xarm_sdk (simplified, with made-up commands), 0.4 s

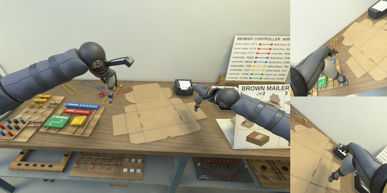R 680 -256 1021, 38 11 -92, 90 17 39, 96, tips 15 -12 123, 21 106 124, 4 106 125, -13 107 122, -28 104 102. L 606 134 1123, -3 0 -100, -100 -3 3, 96, tips 15 12 123, 21 -106 124, 4 -106 125, -13 -107 122, -28 -104 102. Base. Camera 137 -1 1456, 79 -1 -61, -1 -100 0
right.set_servo_cartesian([679.6, -255.8, 1021.1, 157.1, -1.7, 101.6])
right.set_gripper_position(850)
right.move_thumb(15.0, -12.1, 123.1)
right.move_index(21.1, 105.7, 124.2)
right.move_middle(4.0, 106.4, 125.3)
right.move_ring(-12.5, 106.8, 121.6)
right.move_little(-28.1, 104.4, 102.2)
left.set_servo_cartesian([606.4, 133.8, 1123.0, 178.0, 0.2, -88.2])
left.set_gripper_position(850)
left.move_thumb(15.1, 12.0, 123.1)
left.move_index(21.1, -105.7, 124.2)
left.move_middle(4.0, -106.2, 125.3)
left.move_ring(-12.5, -106.9, 121.5)
left.move_little(-28.1, -104.4, 102.2)
base.move(0.0, 0.0, 0.0)

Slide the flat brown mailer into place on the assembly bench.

right.set_servo_cartesian([725.2, -269.7, 980.8, 170.5, -1.3, 95.6])
right.move_thumb(14.9, -12.0, 123.1)
right.move_index(21.1, 105.6, 124.3)
right.move_middle(3.9, 106.3, 125.3)
right.move_ring(-12.6, 106.7, 121.6)
right.move_little(-28.2, 104.3, 102.2)
left.set_servo_cartesian([640.3, 136.5, 1033.4, 176.9, -0.1, -86.6])
base.move(-0.1, 0.0, 0.0)
